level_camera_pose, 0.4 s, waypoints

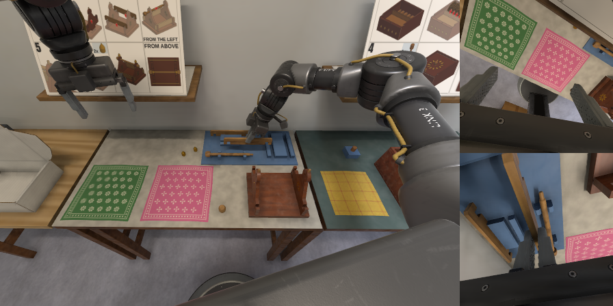R 76 544 532, -34 94 1, -1 0 -100, 7. L -317 295 397, 0 100 0, 97 0 26, 110. Base. Head -15 50. Camera 648, 0 77 64, 100 0 0
R519636383466594501499500400007 L421574349500600500597500526110 B500500500 E500500

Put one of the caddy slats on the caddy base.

R544632352466594500499500400000
